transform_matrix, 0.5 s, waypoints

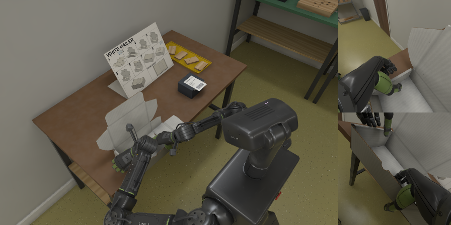R 451 -47 874, 3 1 -100, 95 30 3, 89, tips 15 -2 125, 21 99 125, 4 105 124, -12 95 122, -27 95 106. L 527 136 945, 45 -24 -86, -23 -96 15, 40, tips 15 -20 125, 21 -76 125, 4 -75 125, -13 -75 121, -28 -76 109. Base. Camera -44 455 1984, 44 -49 -76, -75 -66 0
right matrix: -0.304 0.952 0.027 0.451 0.953 0.304 0.010 -0.047 0.002 0.029 -1.000 0.874; gripper: 0.089; thumb: 0.015 -0.002 0.125; index: 0.021 0.099 0.125; middle: 0.004 0.105 0.124; ring: -0.012 0.095 0.122; little: -0.027 0.095 0.106
left matrix: 0.863 -0.230 0.449 0.527 -0.129 -0.961 -0.244 0.136 0.488 0.153 -0.859 0.945; gripper: 0.040; thumb: 0.015 -0.020 0.125; index: 0.021 -0.076 0.125; middle: 0.004 -0.075 0.125; ring: -0.013 -0.075 0.121; little: -0.028 -0.076 0.109
base: 0.000 0.000 0.000

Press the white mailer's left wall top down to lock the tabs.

right matrix: -0.301 0.953 -0.026 0.448 0.954 0.301 -0.008 -0.050 0.001 -0.028 -1.000 0.862; gripper: 0.086; index: 0.021 0.096 0.126; middle: 0.004 0.102 0.126; little: -0.027 0.096 0.107
left matrix: 0.809 -0.563 0.168 0.513 -0.570 -0.821 -0.009 0.118 0.143 -0.089 -0.986 0.965; gripper: 0.025; thumb: 0.015 -0.024 0.125; index: 0.021 -0.069 0.126; middle: 0.004 -0.069 0.126; ring: -0.013 -0.069 0.121; little: -0.028 -0.072 0.109
